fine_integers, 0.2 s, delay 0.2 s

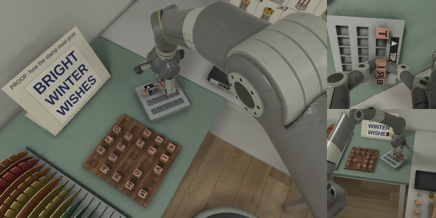R 728 -13 49, 7 -1 -100, 99 -8 7, 17, tips 0 -22 175, 30 104 173, 0 18 177, -30 101 174. Camera 310 263 749, 40 -28 -87, -51 -86 5
72787,-1274,4914,22745,20919,707,1717,0,-2224,17526,3034,10395,17292,0,1823,17741,-3034,10120,17446

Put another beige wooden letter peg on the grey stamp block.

72793,-1263,4876,22753,20923,705,2513,0,-2597,17541,3034,10410,17334,0,2180,17765,-3034,10278,17409
